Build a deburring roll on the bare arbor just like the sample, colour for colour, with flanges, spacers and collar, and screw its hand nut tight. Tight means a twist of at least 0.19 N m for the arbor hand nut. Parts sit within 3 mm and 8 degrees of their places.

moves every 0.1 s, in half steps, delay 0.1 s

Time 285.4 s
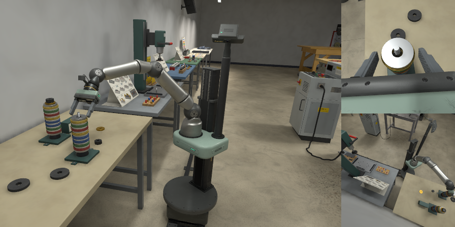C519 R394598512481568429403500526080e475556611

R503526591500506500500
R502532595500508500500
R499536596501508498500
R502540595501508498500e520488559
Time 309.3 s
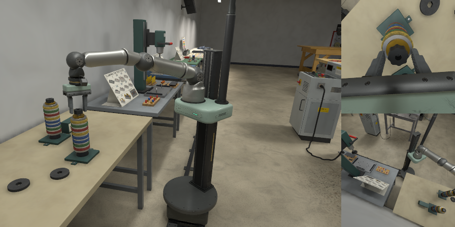C519 R394593509497600497437496422052e463542571

R500498500504394501500
R500500500504394501500
R500502500503392503500
R501500503503392503500e492498510
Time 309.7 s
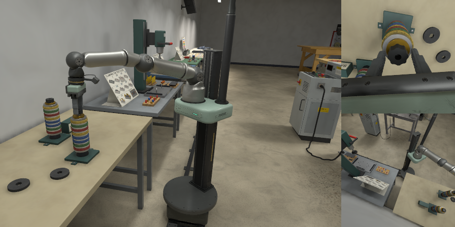C519 R394594509497600497514498401052e463543571

R500500500503394503500
R501500498503394503500
R500500500505392504500
R500500500505392504500
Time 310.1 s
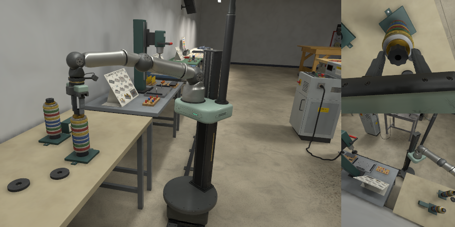C519 R394594509497600497583501444052e462542573

R500500500504394501500
R499500502504394501500
R501502498503392503500
R500498500503392503500
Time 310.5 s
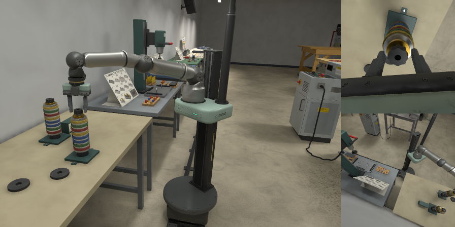C519 R394594509497600497597503523052e462544572

R499498502505394504500
R500502500503394503500
R500500500503392503500
R498498499503392503500
